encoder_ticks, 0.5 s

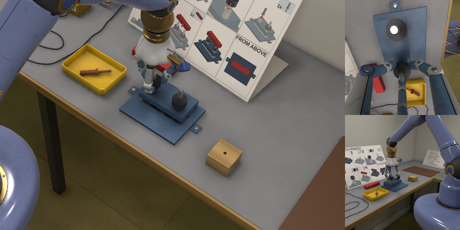R joints 21 36 14 96 -11 50 -145, 542 -93 79, 0 -1 -100, -80 60 0, 29, tips 0 -23 145, 19 11 145, -19 10 145. Torso joints 479. Base. Camera -217 -631 1104, 53 33 -78, 60 -79 8
2286,2454,2207,3140,1922,2613,394,29,0,-23,145,19,11,145,-19,10,145,479,0,0,2048

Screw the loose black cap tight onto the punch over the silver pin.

2287,2454,2207,3148,1920,2604,396,14,0,-9,139,2,0,136,-2,0,136,479,0,0,2048
